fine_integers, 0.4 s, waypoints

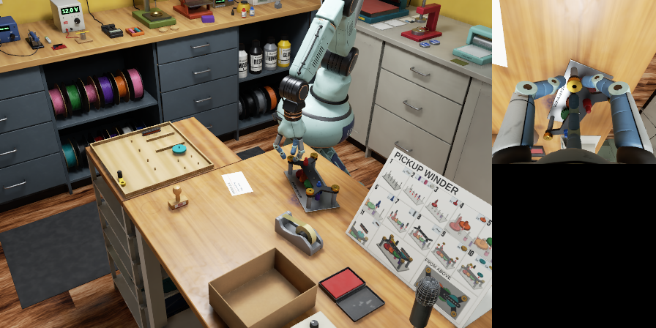R -18 -478 890, 2 1 -100, 82 58 2, 30, tips 0 -23 146, 20 11 146, -20 11 147. Base. Camera 533 -1814 1824, -40 73 -56, 88 48 1
-1786,-47803,88992,14385,27815,236,2987,0,-2304,14609,1971,1120,14613,-2005,1147,14667,0,0,0

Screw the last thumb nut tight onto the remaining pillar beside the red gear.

-1700,-47753,88492,13654,28186,241,2926,0,-2314,14608,1927,1181,14610,-2024,1119,14660,5,5,-1
